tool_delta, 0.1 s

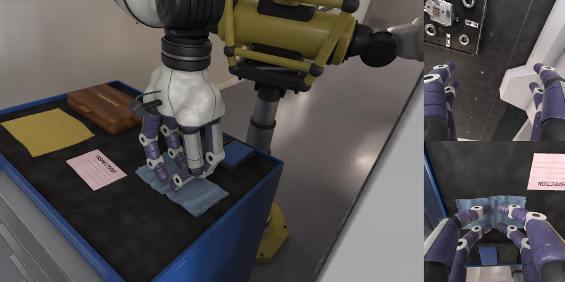R -29 392 481, 0 100 0, -75 0 66, 14, tips 30 -20 234, 29 20 234, -29 20 234, -29 -20 234. L 902 283 401, 0 100 0, -91 0 41, 202, tips 29 117 235, 29 -117 234, -29 -117 234, -29 117 234. Camera 417, 6 54 84, 99 -10 0

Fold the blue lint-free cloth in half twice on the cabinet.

R500500505500500500501t500499500i500500500m500500500r500500500 L500500500
